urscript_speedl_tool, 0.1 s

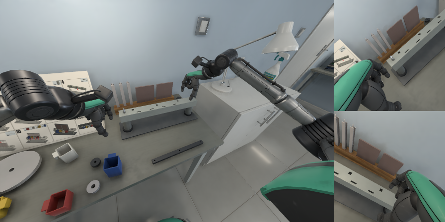R 120 287 472, -16 99 -6, -40 -1 92, 41, tips 15 8 124, 15 85 126, 6 44 74, -10 41 66, -21 39 60. L -183 306 262, 15 99 3, 15 0 -99, 41, tips 15 -8 124, 15 -85 125, 6 -44 74, -10 -41 66, -21 -39 60. Base. Head -22 30. Camera 493, 5 66 75, 100 -8 0

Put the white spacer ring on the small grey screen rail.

speedl(in_tool([0.006, -0.081, -0.039, 0.00, 0.00, 0.00]), a=5) # right
rq_move(145) # right
set_thumb([0.000, 0.000, 0.000]) # right
set_index([0.000, 0.000, 0.000]) # right
set_middle([0.000, 0.000, 0.000]) # right
set_ring([0.000, 0.000, 0.000]) # right
set_little([0.000, 0.000, 0.000]) # right
speedl(in_tool([-0.080, 0.138, 0.035, -0.05, -0.01, 0.27]), a=5) # left
rq_move(146) # left
set_thumb([0.000, 0.000, 0.000]) # left
set_index([0.000, 0.000, 0.000]) # left
set_middle([0.000, 0.000, 0.000]) # left
set_ring([0.000, 0.000, 0.000]) # left
set_little([0.000, 0.000, 0.000]) # left
set_base([0.000, 0.000, 0.00])
set_head([0.00, 0.00])
